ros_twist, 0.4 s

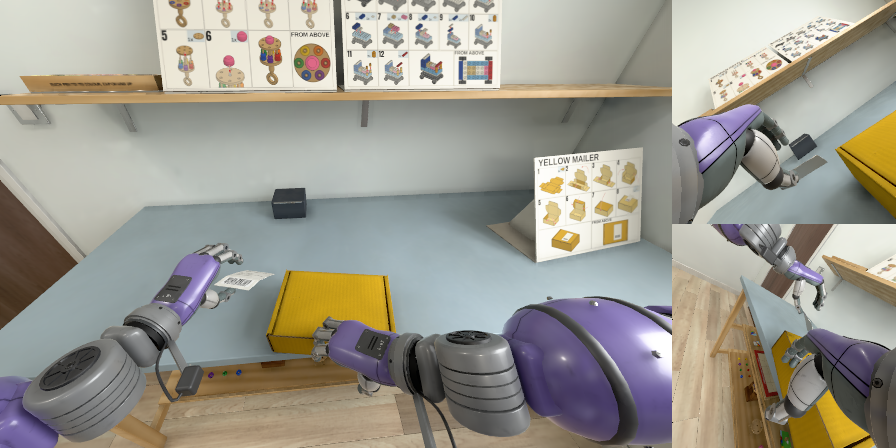R 355 -9 64, 15 19 -97, 51 82 24, 72, tips 15 4 124, 21 90 125, 4 90 125, -16 95 119. L 489 201 143, 70 -11 -71, -70 11 -71, 42, tips 15 -18 124, 21 -75 125, 4 -75 125, -12 -76 122. Base. Head 0 36. Camera 192 -1 478, 81 0 -58, 0 -100 0

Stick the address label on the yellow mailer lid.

right_twist: {linear: {x: -0.004, y: 0.005, z: 0.024}, angular: {x: 0.10, y: -0.19, z: -0.03}}
right_gripper: {position: 0.070}
right_thumb: {thumb_x: 0.000, thumb_y: 0.000, thumb_z: 0.000}
right_index: {index_x: 0.000, index_y: -0.003, index_z: 0.000}
right_middle: {middle_x: 0.000, middle_y: 0.000, middle_z: 0.000}
right_ring: {ring_x: 0.000, ring_y: -0.004, ring_z: 0.001}
left_twist: {linear: {x: 0.000, y: 0.000, z: 0.000}, angular: {x: 0.00, y: 0.00, z: 0.00}}
left_gripper: {position: 0.042}
left_thumb: {thumb_x: 0.000, thumb_y: 0.000, thumb_z: 0.000}
left_index: {index_x: 0.000, index_y: 0.000, index_z: 0.000}
left_middle: {middle_x: 0.000, middle_y: 0.000, middle_z: 0.000}
left_ring: {ring_x: 0.000, ring_y: 0.000, ring_z: 0.000}
cmd_vel: {linear: {x: 0.000, y: 0.000}, angular: {z: 0.000}}
head: {pan: 0.00, tilt: 0.00}
